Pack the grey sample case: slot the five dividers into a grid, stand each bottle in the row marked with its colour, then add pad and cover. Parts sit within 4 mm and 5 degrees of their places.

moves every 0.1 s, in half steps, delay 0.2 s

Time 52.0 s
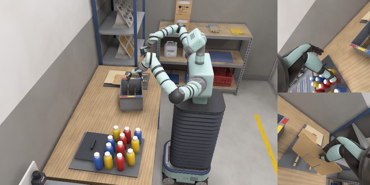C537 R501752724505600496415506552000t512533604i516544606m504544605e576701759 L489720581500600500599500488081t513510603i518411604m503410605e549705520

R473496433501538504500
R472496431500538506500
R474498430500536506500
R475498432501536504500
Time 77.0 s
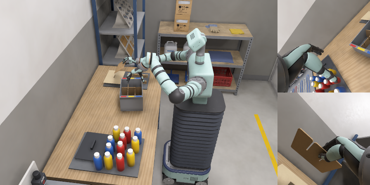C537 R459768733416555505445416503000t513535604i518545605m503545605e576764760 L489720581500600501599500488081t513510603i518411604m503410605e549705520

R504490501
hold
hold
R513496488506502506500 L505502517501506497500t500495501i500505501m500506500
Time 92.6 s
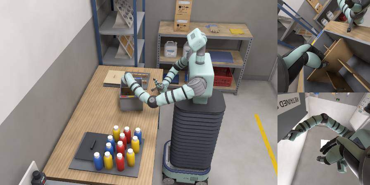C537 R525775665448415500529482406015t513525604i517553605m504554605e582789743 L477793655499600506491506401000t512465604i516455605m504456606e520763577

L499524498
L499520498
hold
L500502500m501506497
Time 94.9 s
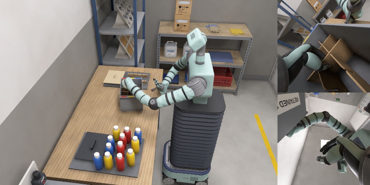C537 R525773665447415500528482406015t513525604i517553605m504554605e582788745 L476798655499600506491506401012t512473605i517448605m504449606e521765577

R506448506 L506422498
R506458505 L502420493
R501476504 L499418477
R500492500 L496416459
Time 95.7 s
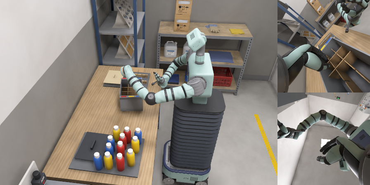C537 R525761667447415500528482406015t513525604i517553605m504554605e582783749 L475763645499600506491506401012t512473605i517448605m504449606e515747569

L501476489
L501492496
hold
hold
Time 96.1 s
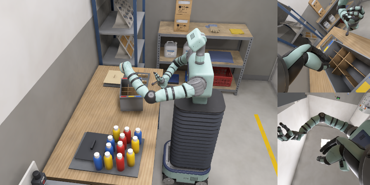C537 R525761667447415500528482406015t513525604i517553605m504554605e582783749 L475758643499600506491506401012t512473605i517448605m504449606e515743567

hold
hold
L504498499
hold
L504498499
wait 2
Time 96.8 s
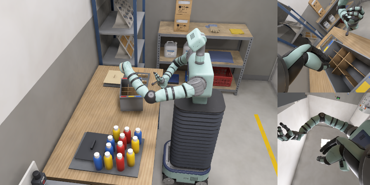C537 R525761667447415500528482406015t513525604i517553605m504554605e582783749 L475758642499600506491506401012t512473605i517448605m504449606e515744567

hold
Rt499496501i500506501m500497498
Rt499485502i499517502m500488488
Rt500474501i497528500m501483473
Rt501471498i496528497m501489467
Rt501477497i497519496m501495471
Rm500500485
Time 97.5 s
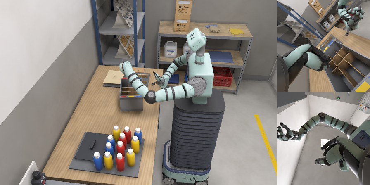C537 R525761667447415500528482406043t513502606i515580606m505537579e582783749 L475758642499600506491506401012t512473605i517448605m504449606e515744567

Rm500500493
hold
hold
hold
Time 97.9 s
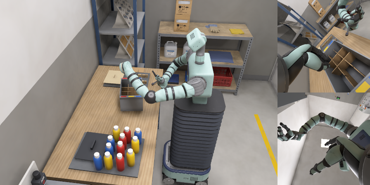C537 R525761667447415500528482406061t513489603i513589604m505537562e582783749 L475758642499600506491506401012t512473605i517448605m504449606e515744567

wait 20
R499496511496502495500 L503478497
R495496525490504486500 L506456492
R490496536483504480500 L513434481501496502500
R487496546478504475500 L522424464501492502500
R486494548477506472500 L534436441500488500500
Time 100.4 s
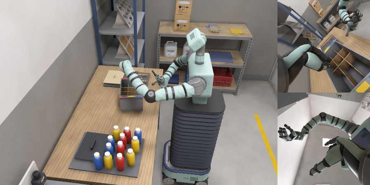C537 R524761671442419505525476406061t513489603i513589604m505537562e586783751 L476752641499600506492506401012t512473605i517448605m504449606e515739565

R486494548477506472500 L543460422499484498500
R486494548477506472500 L548480412499482498500
R484494551477506472500 L550492409501482497500e541510408
R484494551477506472500 L550498409499482498500
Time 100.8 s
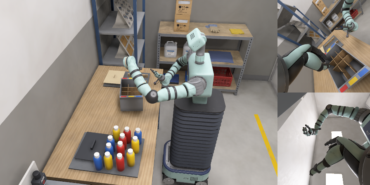C537 R520761683427435520515456412061t513489603i513589604m505537562e594783753 L483741628497600506502506400012t512473605i517448605m504449606e520735548

R484492551475506472500 L550498409499480498500
R485492553475506472500 L552498411499480498500
R485494553477506472500 L552498411499482498500
R485494553477506472500 L550498411499482498500
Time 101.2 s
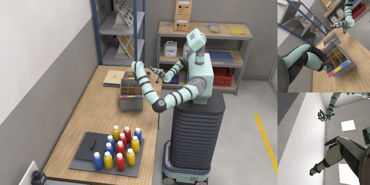C537 R515761694416457533500439421061t513489603i513589603m505537562e601781756 L493740608496600506517507402012t512473605i518448605m504449606e533735528

R483492553477506472500 L550500409499482498500e591484430
R483492553477506472500 L548500412499482498500e600482436
R483492553477506472500 L546498417499482498500e602474445
R481494554475508472500 L537500436499486496500
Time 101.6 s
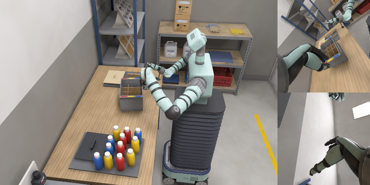C537 R510760708410486542481427434061t513489603i513589603m505537562e606777759 L505740586495600506532507406012t512473605i517448605m504449606e553732511

R482492556475508472500e505470517 L527498458497492497500
R480494556476506470500 L512498479497496499500
R480494556476506470500 L505498494
R482492556477506472500
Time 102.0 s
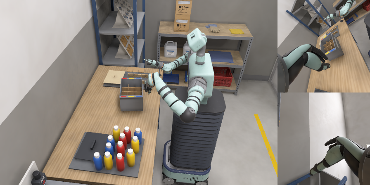C537 R506760720412513546462423449061t513489603i513589603m505537562e608770763 L510740576496600505539507408012t512473605i517448605m504449606e566728506

R482492556477506472500
R482490556477506472500e497436524
R481490554477506472500e493426523
R481492554479506471500
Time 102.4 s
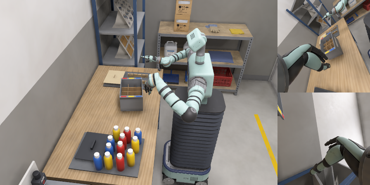C537 R501760732419540544444425465061t513489603i513589603m505537562e608759768 L510740576496600505540506408012t512473605i517448605m504449606e567728506

R480492556479506471500
R480492556476506470500
R479492555476506470500
R482492556477506472500
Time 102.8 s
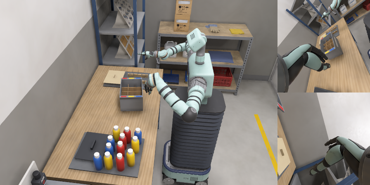C537 R497760743431560539429433477061t513489603i513589603m505537562e607741771 L510740576496600505540506408012t512473605i517448605m504449606e567728506

R482492556477506472500
R480494556479506471500
R480494558477506472500
R480498558477506472500
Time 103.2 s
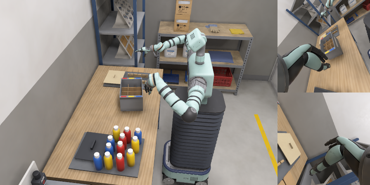C537 R493760756450582528414450493061t513489603i513589603m505537562e604726771 L510740576496600505540506408012t512473605i517448605m504449606e567728506

R480502556477506472500
R478508557477506472500
R477516555477504472500t499503501i499494501
R479528555477504472500t499508501i499487495
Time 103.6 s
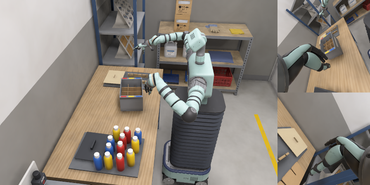C537 R489761768467593516406467503061t513489603i513589603m505537562e597726770 L510740576496600505540506408012t512473605i517448605m504449606e567728506

R481540554477506472500t500511498i500483488
R482560550480506475500t500511493i500490490
R482580543483504478500t500511487i500497494
R489594531489504485500t500508495i500499501
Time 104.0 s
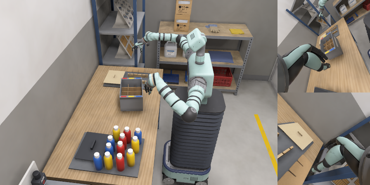C537 R484769779489599498401489511042t513499603i513572596m505537562e583736768 L510740576496600505540506408012t512473605i517448605m504449606e567728506

R496594516495502491500t500506501i501493498m500500498
R502576506499502496500t500501497i500499498m501500500
R504552501t500501499i500499500
R504526501t500508495i500495499m500500498
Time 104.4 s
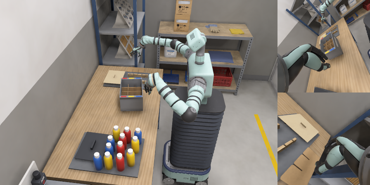C537 R482791785499599490401500512030t513509597i513567593m505537561e575746764 L510740576496600505540506408012t512473605i517448605m504449606e567728506

Rt500499497i500502500m499500500
hold
R501496497
R501498497m500500501 L502500499
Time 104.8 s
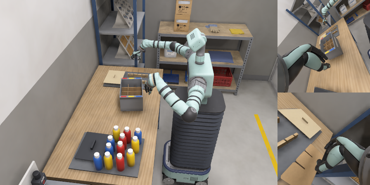C537 R482795785499600490401500513029t513510592i513568593m505537562e575747764 L510740576496600505540506408012t512473605i517448605m504449606e567728506

R502510499e495518497 L502510499e506494500
R502526499e495542497 L501526497e512498498
R502542499e496558499 L501540497e510514499
R499548498e496562499 L500546500e504528499
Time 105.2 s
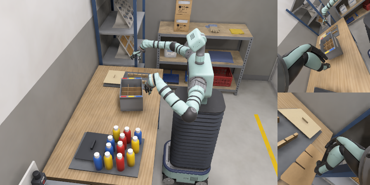C537 R482798785499600490401500513032t513508592i513570593m505537562e575752764 L510744576496600505540506408012t512473605i517448605m504449606e568728505

R500538500500500500500e497550503 L500538500499500498500e500532500
R502530499e500546506 L504532499e496536501
R504526499e502548508 L506528498e496544499
R504512499e502538508 L508516498501500502500e496536499
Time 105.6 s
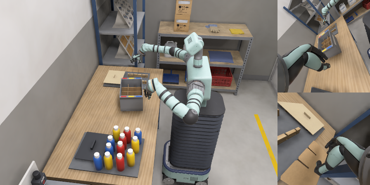C537 R482808785499600490401501513032t513508592i513570593m505537562e575764764 L510753576497600504540505408012t512473605i517448605m504449606e568735505

R504496499e501518502 L506500498
hold
hold
hold
